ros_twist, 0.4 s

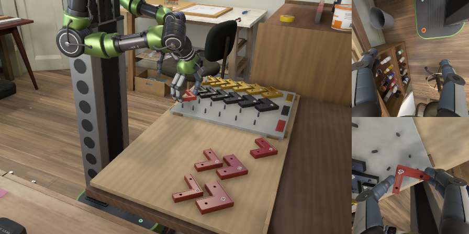R 345 -110 963, 0 0 -100, -41 -91 0, 64, tips 0 -41 145, 12 38 146, -12 44 146. L 135 202 917, 26 -10 -96, -94 22 -27, 126, tips 0 75 145, 12 -74 147, -12 -74 147. Base. Camera 713 -1052 1420, -35 81 -48, 91 41 3

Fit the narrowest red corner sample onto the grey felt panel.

right_twist: {linear: {x: 0.003, y: 0.000, z: -0.003}, angular: {x: 0.00, y: 0.00, z: 0.00}}
right_gripper: {position: 0.049}
right_thumb: {thumb_x: 0.000, thumb_y: 0.000, thumb_z: 0.000}
right_index: {index_x: 0.000, index_y: 0.000, index_z: 0.000}
right_middle: {middle_x: 0.000, middle_y: 0.000, middle_z: 0.000}
left_twist: {linear: {x: 0.000, y: 0.000, z: 0.000}, angular: {x: 0.00, y: 0.00, z: 0.00}}
left_gripper: {position: 0.126}
left_thumb: {thumb_x: 0.000, thumb_y: 0.000, thumb_z: 0.000}
left_index: {index_x: 0.000, index_y: 0.000, index_z: 0.000}
left_middle: {middle_x: 0.000, middle_y: 0.000, middle_z: 0.000}
cmd_vel: {linear: {x: 0.000, y: 0.000}, angular: {z: 0.000}}
